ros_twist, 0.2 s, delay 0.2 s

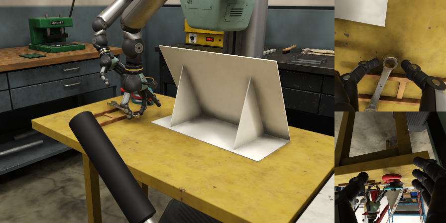R 378 -299 905, -11 67 -73, -99 -16 1, 79, tips 0 -49 145, 23 47 147, 0 48 146, -23 48 146. L 454 115 888, -2 -3 -100, 92 39 -3, 38, tips 0 29 145, 23 -100 131, 0 -27 147, -23 -97 134. Base. Camera 864 1139 1263, -44 -84 -32, -89 46 0

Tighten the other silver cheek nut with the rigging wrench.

right_twist: {linear: {x: 0.000, y: 0.000, z: 0.000}, angular: {x: 0.00, y: 0.00, z: 0.00}}
right_gripper: {position: 0.080}
right_thumb: {thumb_x: 0.000, thumb_y: 0.000, thumb_z: 0.000}
right_index: {index_x: 0.000, index_y: 0.000, index_z: 0.000}
right_middle: {middle_x: 0.000, middle_y: 0.000, middle_z: 0.000}
right_ring: {ring_x: 0.000, ring_y: 0.000, ring_z: 0.000}
left_twist: {linear: {x: -0.001, y: 0.004, z: 0.017}, angular: {x: 0.00, y: 0.00, z: 0.00}}
left_gripper: {position: 0.038}
left_thumb: {thumb_x: 0.000, thumb_y: 0.000, thumb_z: 0.000}
left_index: {index_x: 0.000, index_y: 0.000, index_z: 0.000}
left_middle: {middle_x: 0.000, middle_y: 0.000, middle_z: 0.000}
left_ring: {ring_x: 0.000, ring_y: 0.000, ring_z: 0.000}
cmd_vel: {linear: {x: 0.000, y: 0.000}, angular: {z: 0.00}}
